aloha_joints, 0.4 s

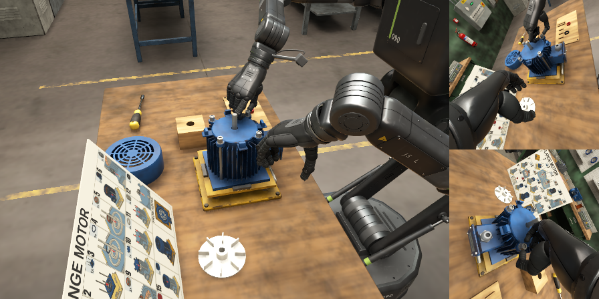R joints 90 25 -96 98 60 -56 38, 515 5 182, 9 -9 -99, 73 69 0, 11, tips 17 29 106, 17 65 107, 6 43 74, -10 40 66, -21 39 60. L joints 50 49 -24 94 82 -89 -28, 497 288 243, 0 0 -100, -57 82 0, 59, tips 15 -10 125, 21 -84 126, 4 -84 125, -13 -85 122, -28 -87 109. Torso joints 304. Base. Camera 720 756 702, -15 -76 -64, -98 20 -1
[0.878, 0.853, -0.412, 1.649, 1.424, -1.551, -0.486, 0.62, 0.015, -0.010, 0.125, 0.021, -0.084, 0.126, 0.004, -0.084, 0.125, -0.013, -0.085, 0.122, -0.028, -0.087, 0.109, 1.573, 0.435, -1.674, 1.710, 1.039, -0.980, 0.657, 0.11, 0.017, 0.029, 0.106, 0.017, 0.065, 0.107, 0.006, 0.043, 0.074, -0.010, 0.040, 0.066, -0.021, 0.039, 0.060, 0.304, 0.000, 0.000, 0.000]

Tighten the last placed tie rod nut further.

[0.877, 0.853, -0.412, 1.649, 1.424, -1.551, -0.486, 0.62, 0.015, -0.009, 0.125, 0.021, -0.084, 0.126, 0.004, -0.084, 0.125, -0.013, -0.085, 0.122, -0.028, -0.087, 0.109, 1.574, 0.434, -1.673, 1.715, 1.035, -0.989, 0.670, 0.06, 0.017, 0.030, 0.106, 0.018, 0.062, 0.107, 0.006, 0.044, 0.074, -0.010, 0.040, 0.066, -0.021, 0.040, 0.059, 0.304, 0.000, 0.000, 0.000]
